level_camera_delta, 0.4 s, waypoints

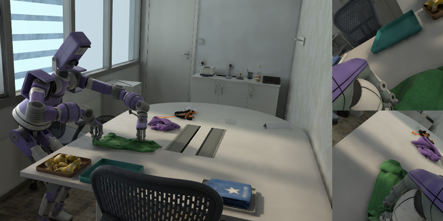R -405 725 1967, -1 100 -1, 46 1 89, 0, tips 17 45 122, 22 58 125, 4 53 124, -12 52 122. L -128 725 1982, 1 99 -11, -6 11 99, 0, tips 14 -41 125, 26 -46 124, 5 -45 124, -12 -47 121. Base. Camera 782, 1 26 97, 100 -6 0

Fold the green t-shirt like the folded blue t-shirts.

R510492540495500503500t500514494i499487495m500496498r500499500 L504494514500496500500t503474489i493511495m500505497r500499500 B500500500
